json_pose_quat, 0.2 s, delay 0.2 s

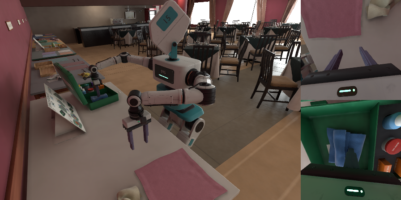R 460 -554 839, 0 0 -100, -16 -99 0, 0. L 528 272 919, 0 0 -100, 100 -2 -1, 70. Base. Camera 820 818 1500, -49 -73 -48, -82 58 -3
{"right": {"position": [0.460, -0.554, 0.839], "rotation": [0.001, 0.997, -0.078, -0.002], "gripper": 0.000}, "left": {"position": [0.528, 0.272, 0.919], "rotation": [0.003, -0.714, -0.701, 0.001], "gripper": 0.070}, "base": [0.000, 0.000, 0.000]}

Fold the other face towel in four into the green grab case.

{"right": {"position": [0.465, -0.527, 0.840]}}
